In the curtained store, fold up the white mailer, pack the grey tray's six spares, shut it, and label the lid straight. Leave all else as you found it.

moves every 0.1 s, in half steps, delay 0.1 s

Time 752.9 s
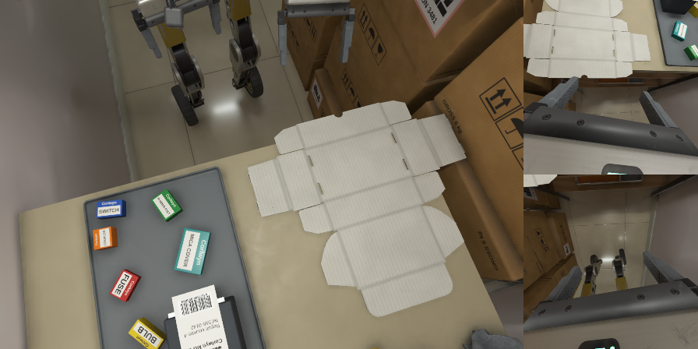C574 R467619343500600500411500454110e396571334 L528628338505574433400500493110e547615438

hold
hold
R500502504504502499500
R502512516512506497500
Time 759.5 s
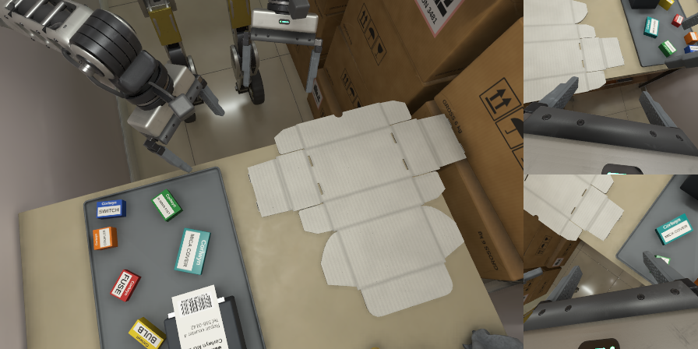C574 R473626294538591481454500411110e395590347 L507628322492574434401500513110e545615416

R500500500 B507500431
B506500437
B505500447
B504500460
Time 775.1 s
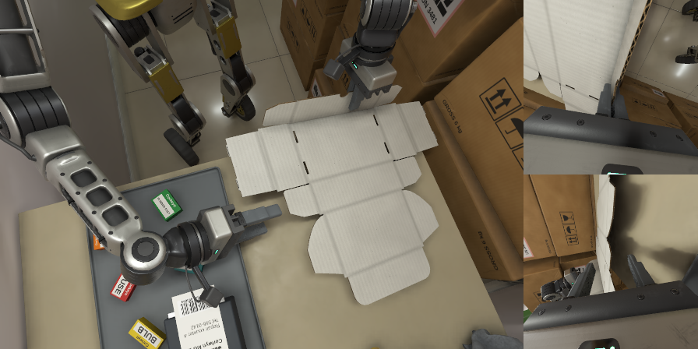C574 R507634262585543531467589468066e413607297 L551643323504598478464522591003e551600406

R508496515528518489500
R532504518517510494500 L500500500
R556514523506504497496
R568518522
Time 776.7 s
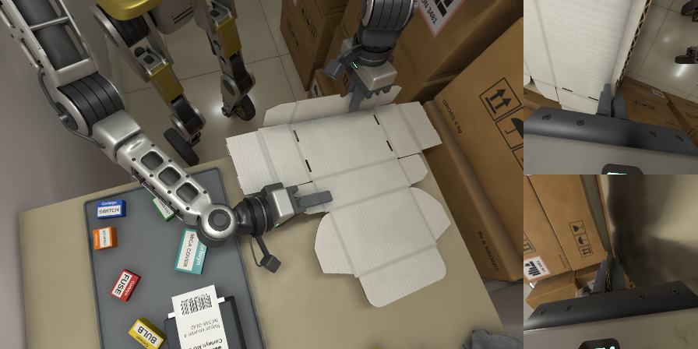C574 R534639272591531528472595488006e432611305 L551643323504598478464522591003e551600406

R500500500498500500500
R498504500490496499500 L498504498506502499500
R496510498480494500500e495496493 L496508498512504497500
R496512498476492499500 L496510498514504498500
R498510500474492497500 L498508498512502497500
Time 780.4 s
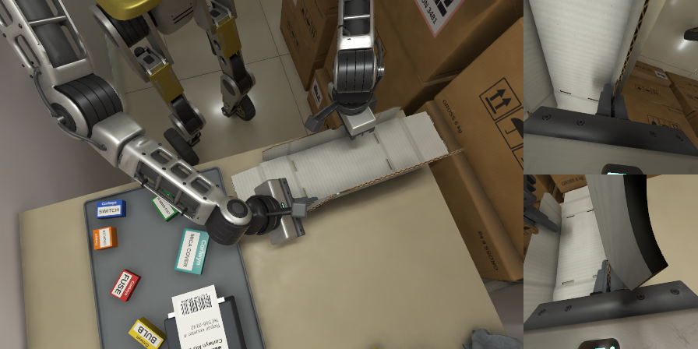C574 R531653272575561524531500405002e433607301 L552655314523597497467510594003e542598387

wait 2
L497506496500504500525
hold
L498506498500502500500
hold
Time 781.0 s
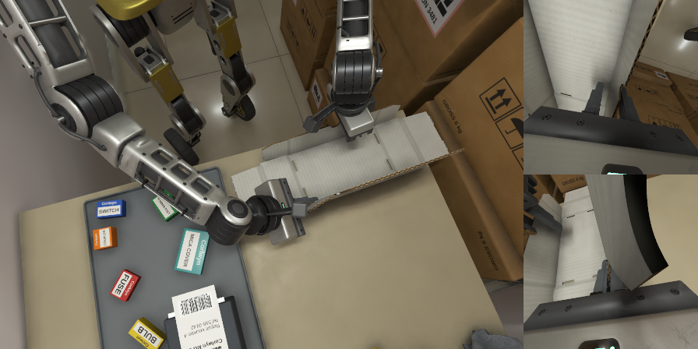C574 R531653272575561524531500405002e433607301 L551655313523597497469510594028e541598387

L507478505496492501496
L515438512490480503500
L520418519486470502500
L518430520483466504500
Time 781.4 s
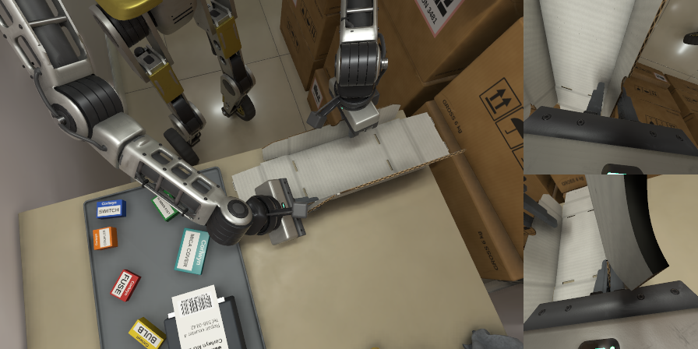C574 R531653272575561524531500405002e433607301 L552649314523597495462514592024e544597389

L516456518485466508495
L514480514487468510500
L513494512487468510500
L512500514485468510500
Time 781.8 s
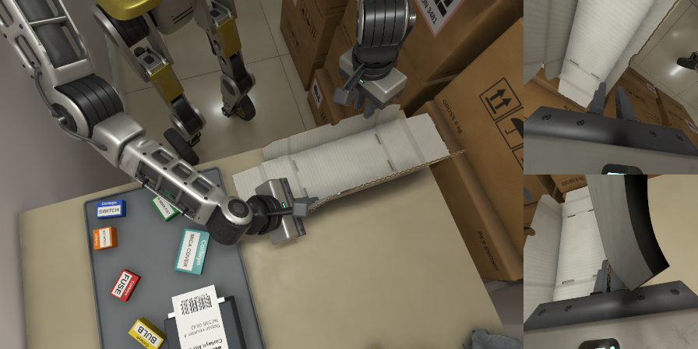C574 R532653272575561524531500405002e433607301 L555638318520597489440521577019e548597395

L514502516485468510496
L514502516486468512500
L514500514486466512500
L516500514487466510500
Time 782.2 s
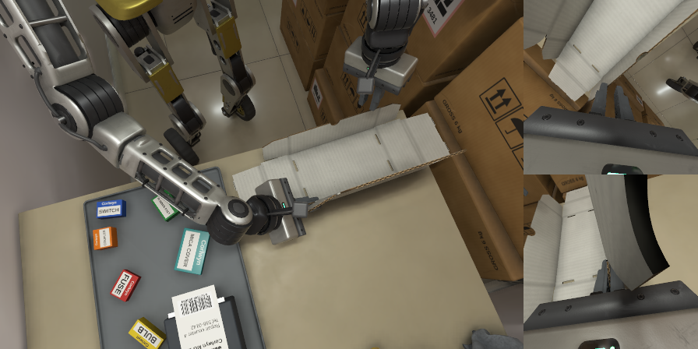C574 R532653272575561524531500405002e433607301 L558638322516597482422523558015e548601402

L516502514485468510496
L516502514485468510500
L516502514485468510500
L514502514487468510500
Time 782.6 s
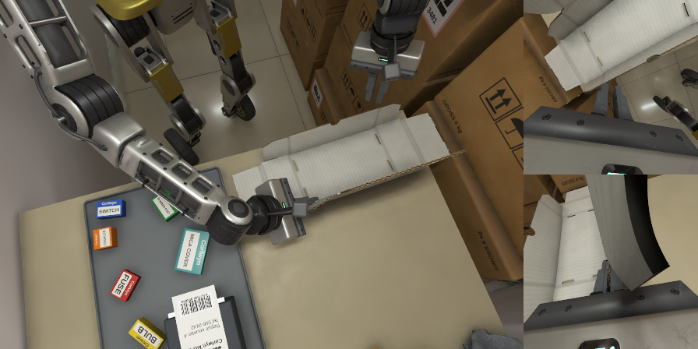C574 R532653272575561524531500405002e433607301 L561638325513596475409522534011e548604408

L514502516486468512500
L514500514484468512500
L516500514485468510497
L518500514487468510500
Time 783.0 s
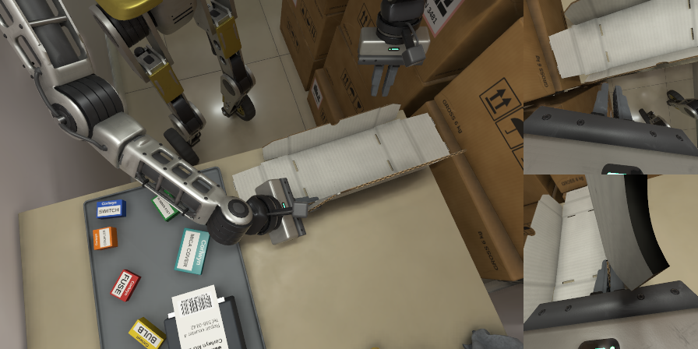C574 R532653272575561524531500405002e433607301 L564638328512594467402516509011e547607414

L518500514487468510489
L516500514485468510500
L516502514485468510500
L516500514487468510500
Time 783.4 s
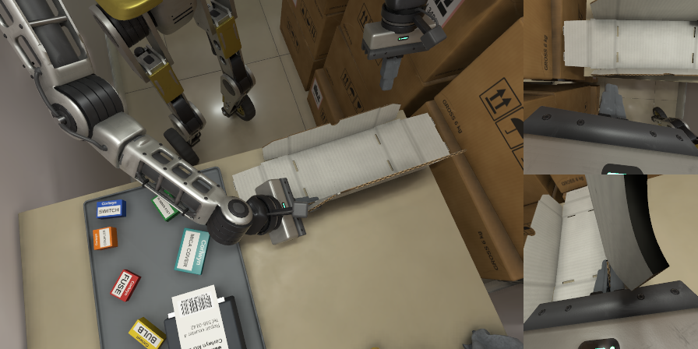C574 R532653272575561524531500405002e433607301 L568638332514591460402508484000e545610420

L513500512489474509500
hold
hold
hold
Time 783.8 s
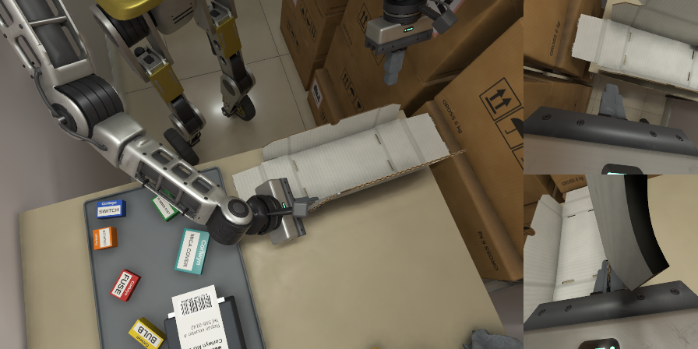C574 R532653272575561524531500405002e433607301 L570638334516588456406500466000e542613424

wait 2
L502502498
hold
L502502498
hold
L500502498
L500506498
L500534498506500503500
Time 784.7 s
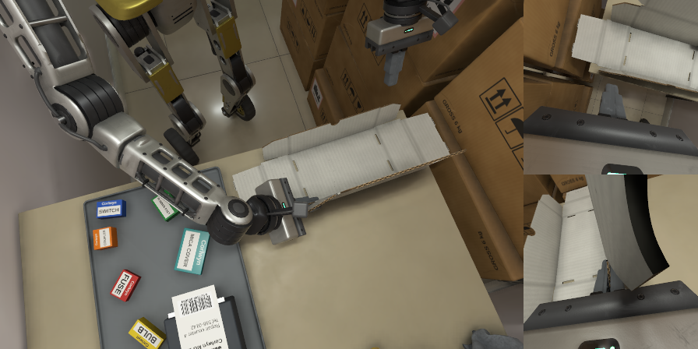C574 R532653272575561524531500405002e433607301 L570638334516588456406501467000e542613424

L500564498511500505500
L500576496513500506500
L503570494511500505500
L521546480508500503500
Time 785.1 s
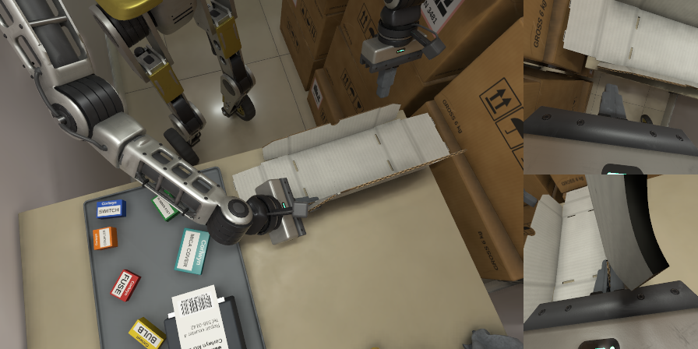C574 R532653272575561524531500405002e433607301 L570651333513592463406500467000e541614421

L541520463
L550506452
L545502449
L527500443
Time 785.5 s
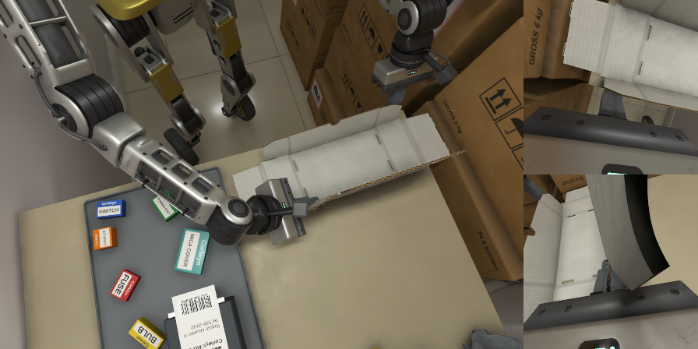C574 R532653272575561524531500405002e433607301 L579655325512593465406500467000e542611412

L508498436
L485496438
L469492442
L453490452
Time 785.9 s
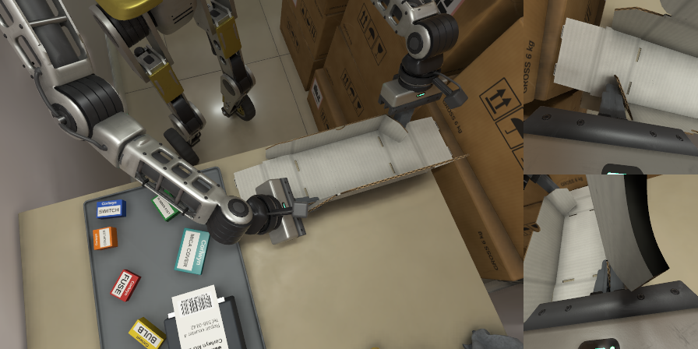C574 R532653272576561524530500405002e433607301 L579655313512593465406500467000e542606399

L446490465
L441492491
L440496515
L444500533
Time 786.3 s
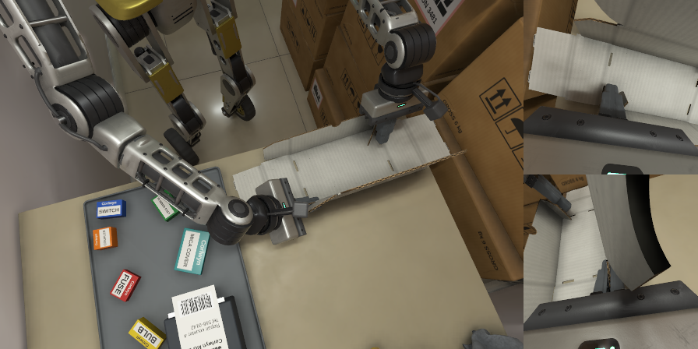C574 R532653272575561524531500405002e433607301 L567652308512593465406500467000e538607395

L451500538
L471500527
L487500506
L479492471492502497500
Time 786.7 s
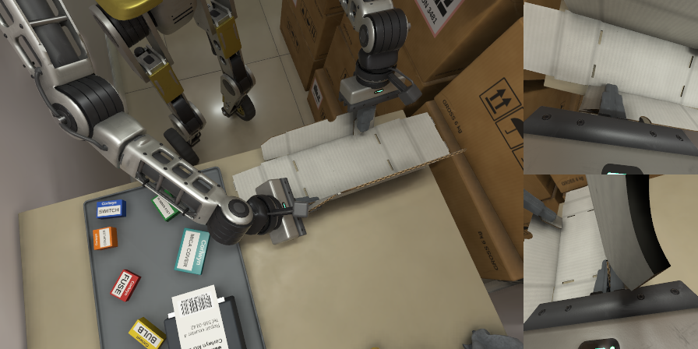C574 R532653272575561524531500405002e433607301 L559652314513593464406500466000e536613403

L466476447483502494500
L480444449475500493500
L512418465471500490500
L551434480473500491500
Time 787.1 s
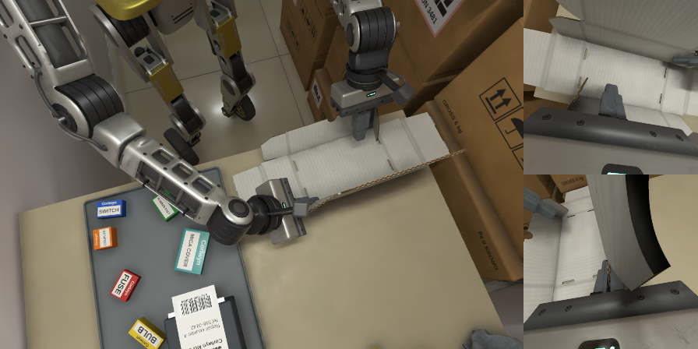C574 R532653272575561524531500405002e433607301 L554643305517586452406500467000e533614400

L578466487477500493500
L598492490481500494500
L606504489483500494500
L602510486483500494500
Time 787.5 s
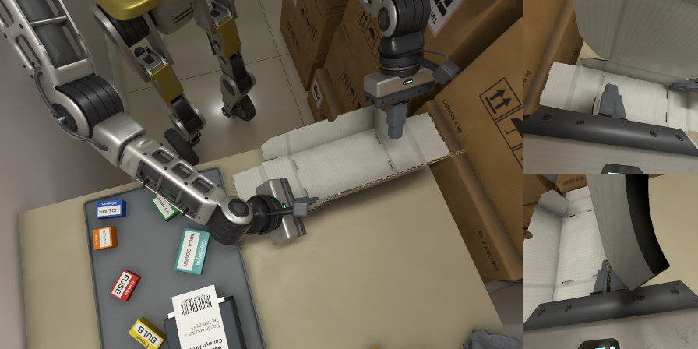C574 R532653272575561524531500405002e433607301 L572636302521576439406500467000e538612403

L593512477485500494500
L570514452488500497500
L547516429490498497500
L527518427494498497500
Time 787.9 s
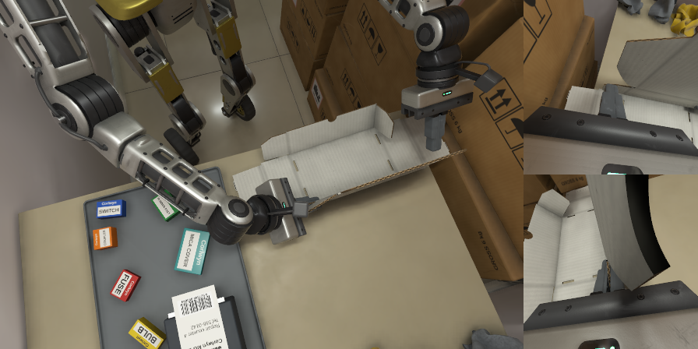C574 R532653272575561524531500405002e433607301 L589639295523569431406499467000e542606398

L520520438496500498500
L514524449496500500500
L507542475498500500500
L498552500502500500500
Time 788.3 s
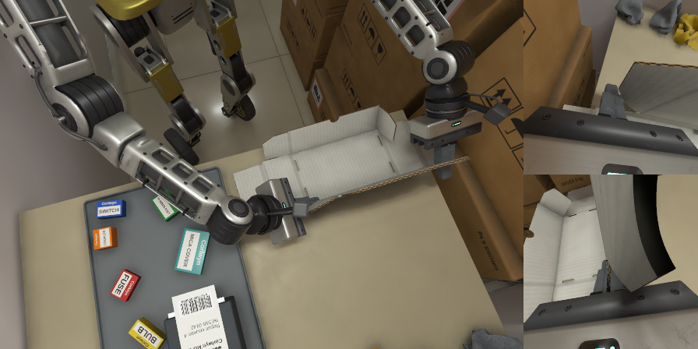C574 R532653272575561524530500405002e433607301 L594643283525566429406499467000e540594382

L497542528514500504500
L495522542527500509500
L486522549535500512500
L475518541533500510500
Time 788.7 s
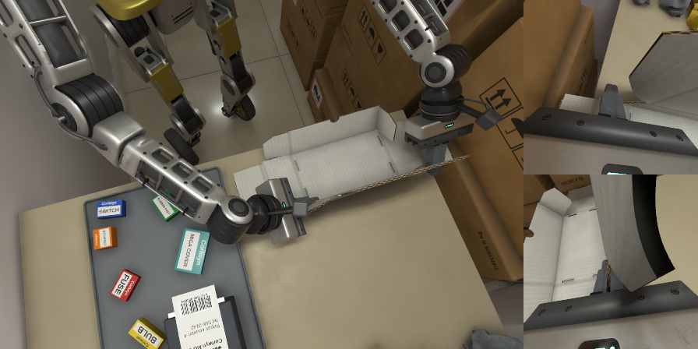C574 R532653272575561524530499405002e433607301 L593649289522575437406499467000e540593380

L457514537529500510500
L441510535523500509500
L432508526513500506500
L432506514
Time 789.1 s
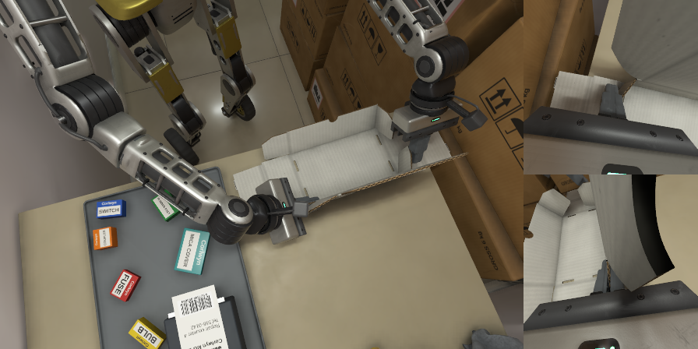C574 R532653272575561524531499405002e433607301 L583651296517586452406500467000e541598385

L436504492e487522510
L445504471e486502484
L458502450
L470500446
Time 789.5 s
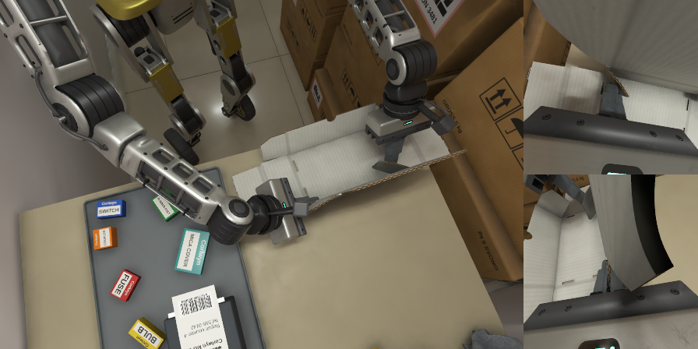C574 R532653272575561524531500405002e434607301 L571652293517587453406500467000e538603388

L486498466
L489498491
L469492506
L454478516498500500500
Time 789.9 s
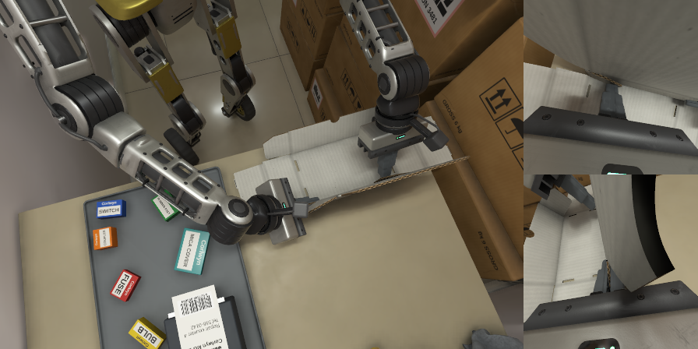C574 R532653272575561524530500405002e433607301 L567651288516587453406500467000e535600381

L471448527492500497500
L498428536487500494514
L515432544481500494510
L521448555477500493520
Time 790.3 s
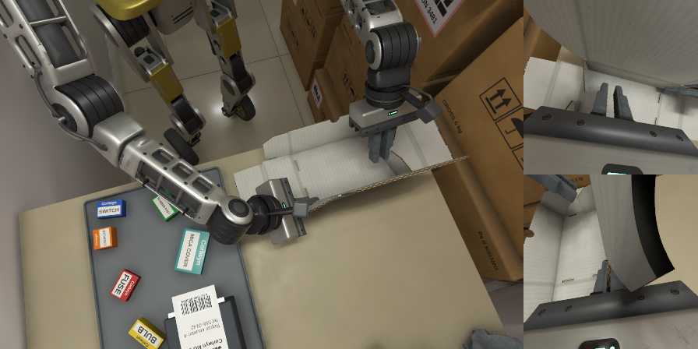C574 R532653272575561524530500405002e433607301 L562639294519582446406500467014e536606391

L526472568473500491500
L529492576471500490540
L533500579469500490523
L532498570469500490500
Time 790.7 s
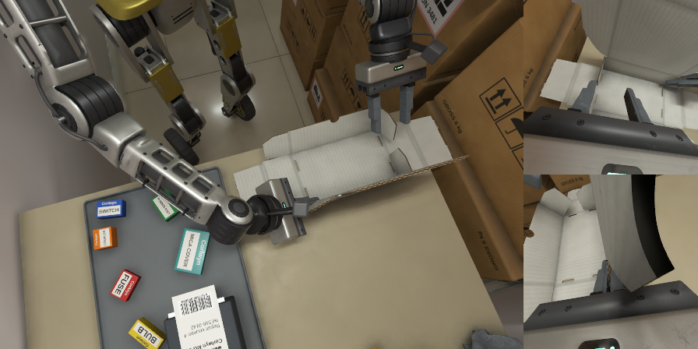C574 R532653272575561524530500405002e433607301 L567634309524568431406500467055e539614411

L519498543481500492500
hold
L500500498500500500500
hold
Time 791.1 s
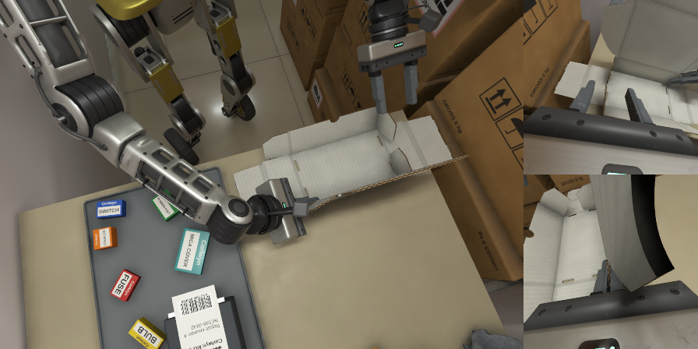C574 R532653272575561524530500405002e433607301 L570633316527559424406500467055e538616427

L502508496498500500500
L510534483486502496500
L514558471475502493500
L514566467469502490500
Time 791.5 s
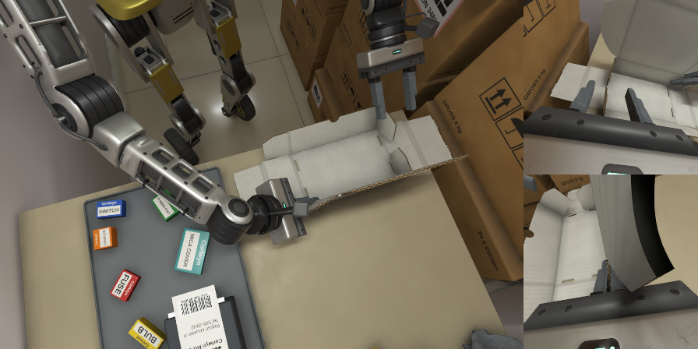C574 R532653272575561524530500405002e433607301 L571638314527553420405499468055e536617427

L512564467471504490503
L512548467479502491500
L512530465491500495490
L511516463508500503500
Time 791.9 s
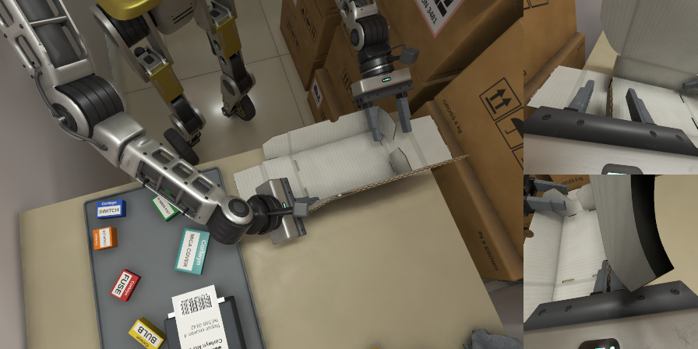C574 R532653272575561524530500405002e433607301 L574649307529536411405500469057e533619424

L512506465519500506492
L510508467521500507500
L509508473519500506500
L506506485512500503500
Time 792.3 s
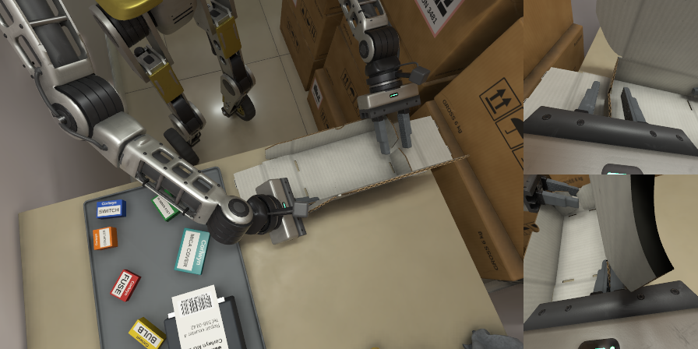C574 R532653272575561524530500405002e433607301 L576651300527547416405500469040e536616414

L503502494
hold
L500502498500500500480
hold
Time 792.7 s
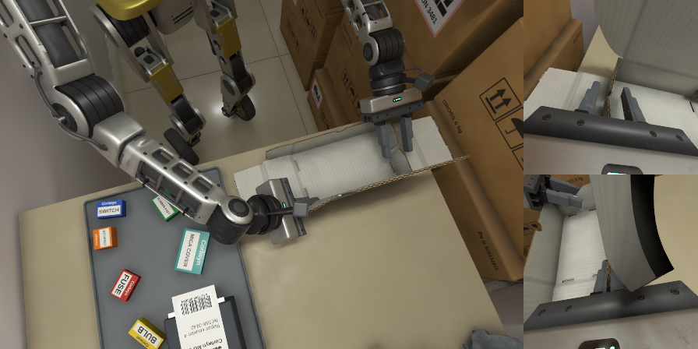C574 R532653272575561524530500405002e433607301 L576651299526551418405500470040e537615411

hold
hold
L502502498500500500480
hold
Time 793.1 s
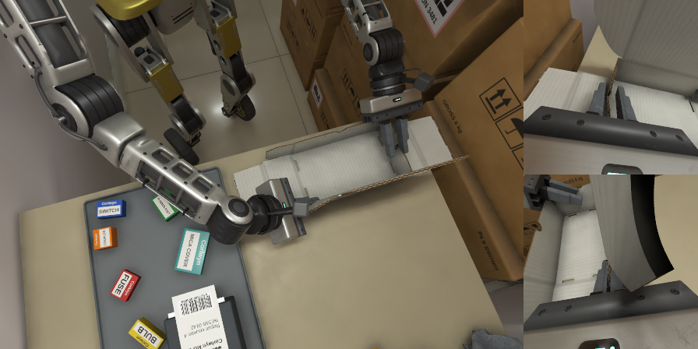C574 R532653272575561524530500405002e433607301 L576651299526551418405500470006e537615411

L504502500
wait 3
R498512502502500502520
hold
hold
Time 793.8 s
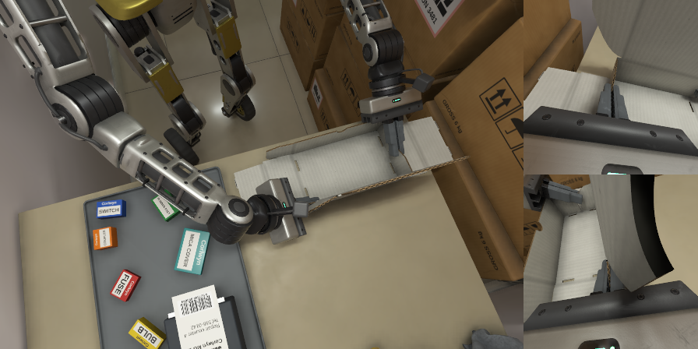C574 R532654272575562524530500405014e433607301 L576651298526551418405500470002e537615411

hold
R494492497500500498497
R465468486
R437446474e427496475
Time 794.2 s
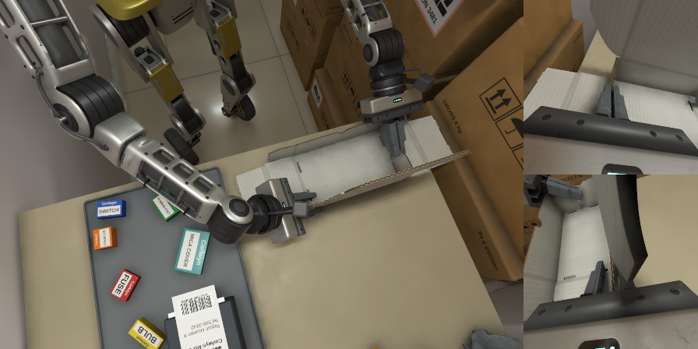C574 R531654272575562524530500405019e433607301 L576651298527550418405500469002e537615411

R421438474
R426442481502502502495
R446458493503510506500
R469474502507520511500
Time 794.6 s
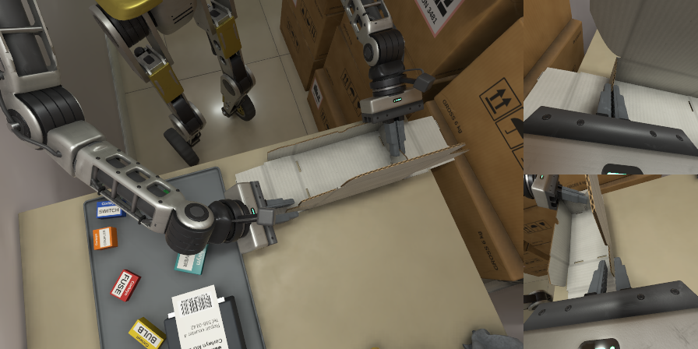C574 R516642267575562523529500404014e416606296 L576651298526550418405500470002e537615411

R483488506508526515500
R489494505508530517496
R491496505508532519500
R491496507508530519500
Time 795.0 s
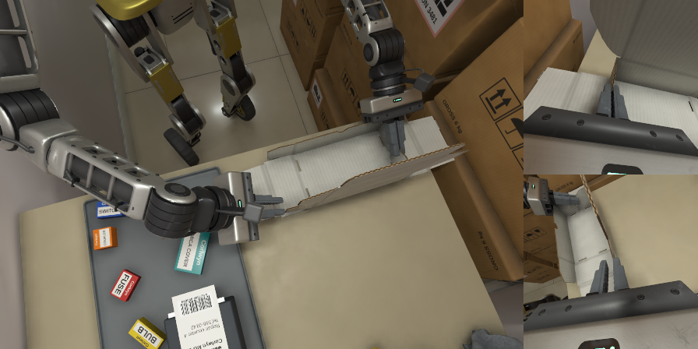C574 R511638268572569513511507401010e409605296 L576651298526550418405500470002e537615411

R491494507508530517500
R491496509510532517500
R493496511510532517500
R493494511508530517497
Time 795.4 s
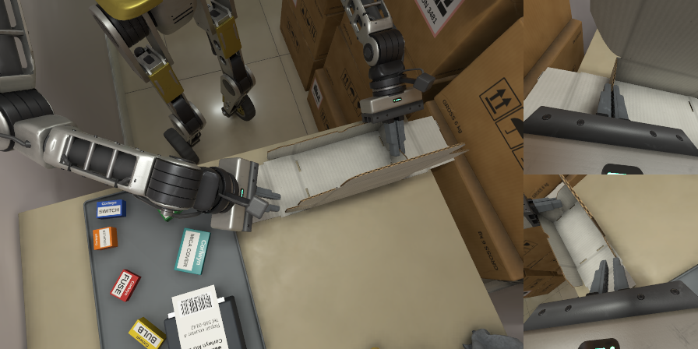C574 R509637269563577501486513402010e408605295 L576651298526550418405500470002e537615411

R491496511508530519500
R491500511508532519495
R493500511508532519500
R494498513508530517500
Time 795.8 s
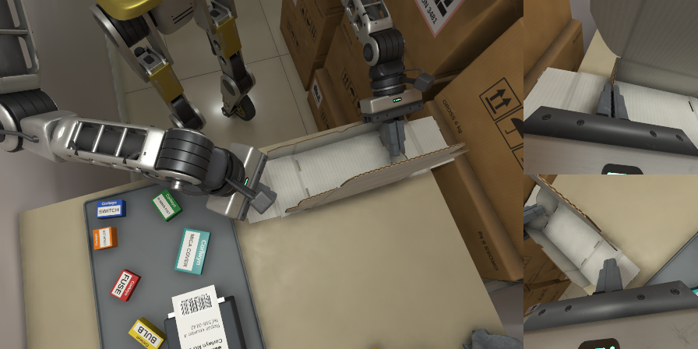C574 R507637272551585492462515409000e411605295 L576651298526550418405500470002e537615411

R494498513508530517500
R494500519508532517500
R499500538503534512500
R503500557497534508500
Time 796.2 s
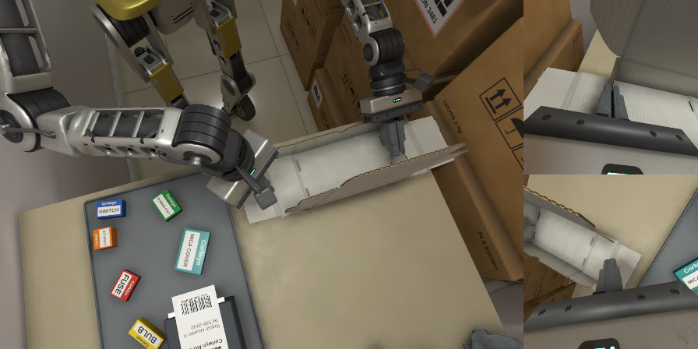C574 R506636275538592487440513421000e417605295 L576651298526550418405500470002e537615411

R508500565495536507500
R512502566495536507500
R514506568495536505500
R512510568495536505500
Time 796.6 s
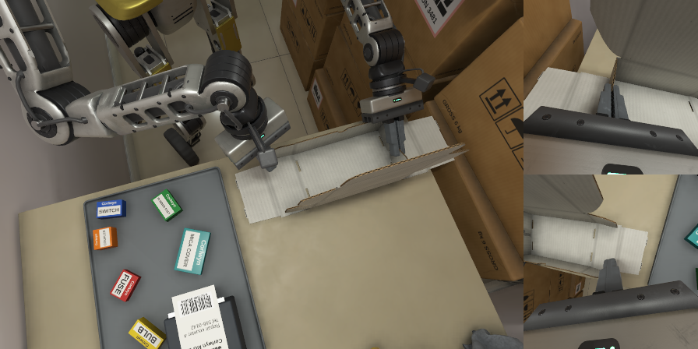C574 R507636288528593476421507439000e424609301 L576651298526550418405500470002e537615411

R514508568495536505500
R514512566497534508500
R509526556497528506500
R505548541498520504500
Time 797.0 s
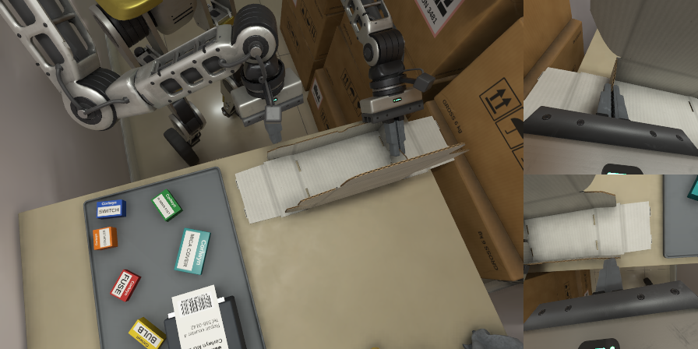C574 R510638303516593467408502462000e435614310 L576651298526550418405500470002e537615411

R501574522e493516523
R497586506500502500500e478514511
R489558474
R484522452
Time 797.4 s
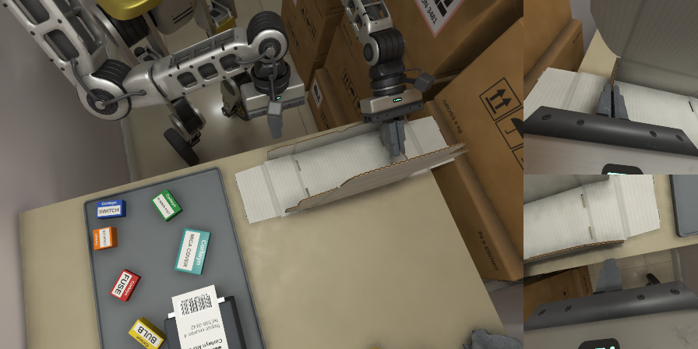C574 R510652308511593464404500471000e435617315 L576651298526550418405500470002e537615411

R489504438
R502500438
R523498444
R538498452
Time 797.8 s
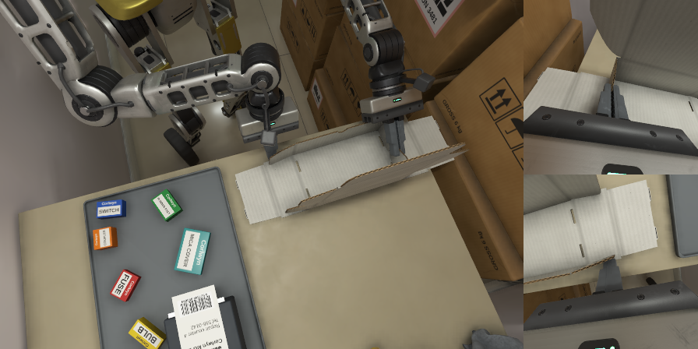C574 R509655297511593465405500470000e431616311 L576651298526550418405500469002e537615411

R549496462
R556494471498500500500
R561488481492500497500
R559486495486500496500
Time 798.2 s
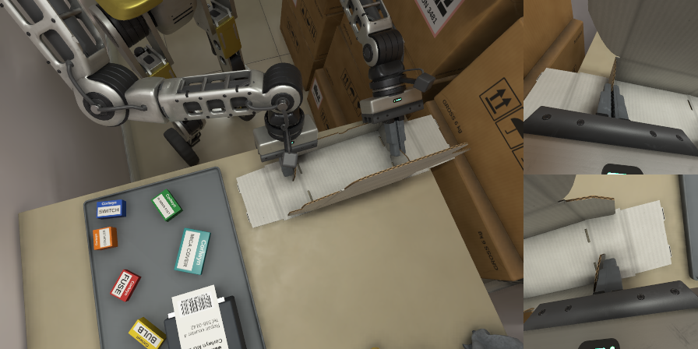C574 R518654288511593464404500470000e441611310 L576651298527550418405500469003e537615411

R552488516490500497500
R543490529496500498500
R523494523
R507498509
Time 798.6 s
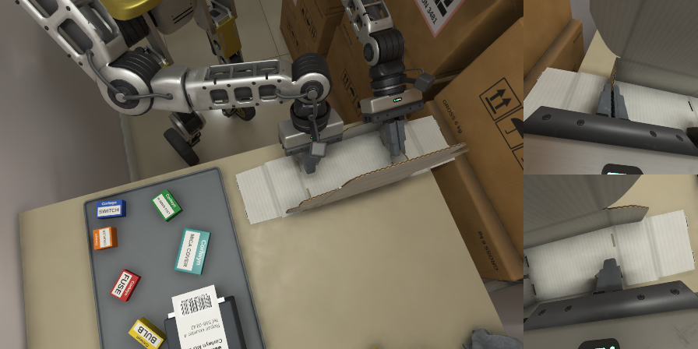C574 R529652291513590459404500470000e450608314 L576651299526550418405500470002e537615411

hold
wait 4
R498504500
hold
hold
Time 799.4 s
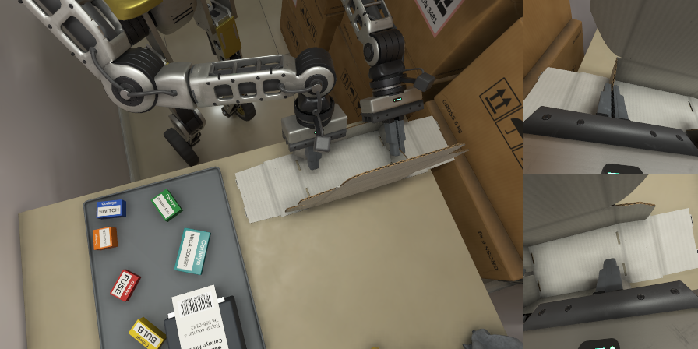C574 R530651292513590458405500470000e451608314 L576651299526550418405500470002e537615411

R509502525e509498507
R516502546e518498516
R513500538
R510498515498500500500
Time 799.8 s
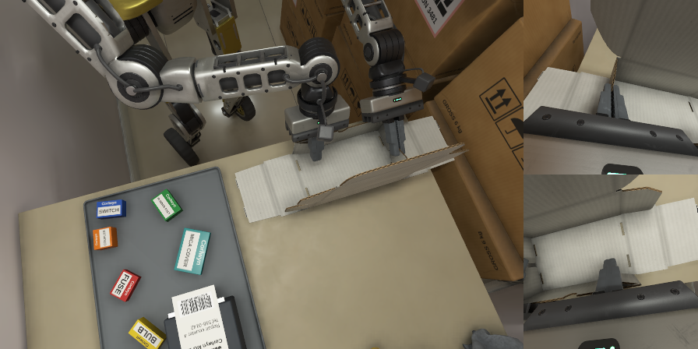C574 R532652298513590459404500470000e453608316 L576651299526550418405500470002e537615411

R529486510496500500500
R547468512490500497500
R533438496481500494500
R503420476475500493500
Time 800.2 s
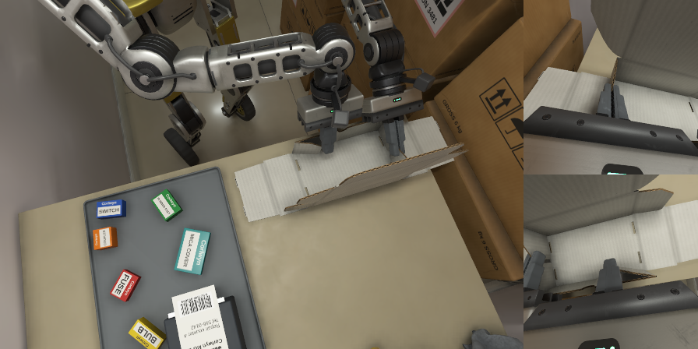C574 R539647300514587454404500470000e458605319 L576651299526550418405500470002e537615411

R467440454475500493500
R443476443479500493500
R425500436483500494500e419522450
R421504434482500496500e413518451
